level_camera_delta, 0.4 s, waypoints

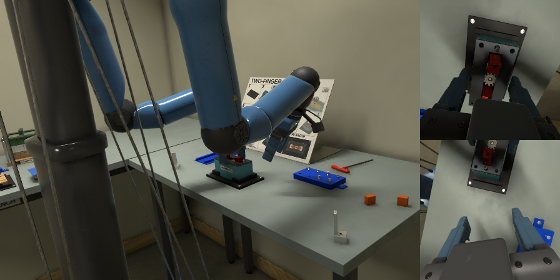R 150 329 984, -38 90 22, 51 0 86, 70. L 34 367 1083, 0 100 0, -80 0 -59, 66. Base. Camera 1238, -3 27 96, 99 10 0

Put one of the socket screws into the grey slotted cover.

R533511497491514489475 L495482504500499500505 B500500500
